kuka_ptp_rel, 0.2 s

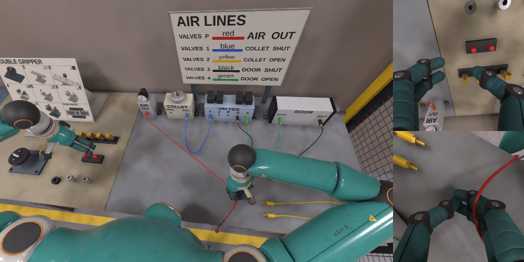R joints 79 82 -59 143 -81 92 141, 276 -244 46, -14 -8 -99, -47 88 0, 0, tips 0 -4 144, 12 2 146, -12 2 146. L joints 85 105 -49 132 -70 88 132, 348 321 164, 10 -1 -99, 16 99 1, 40, tips 0 29 145, 12 -28 147, -12 -28 146. Torso joints 449. Base. Camera 106 -171 732, 51 14 -85, 13 -99 -8

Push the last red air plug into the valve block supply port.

R: PTP_REL {A1 -0.61, A2 1.48, A3 0.28, A4 0.14, A5 0.07, A6 -0.42, A7 -1.33}
L: GRIP(39.7)
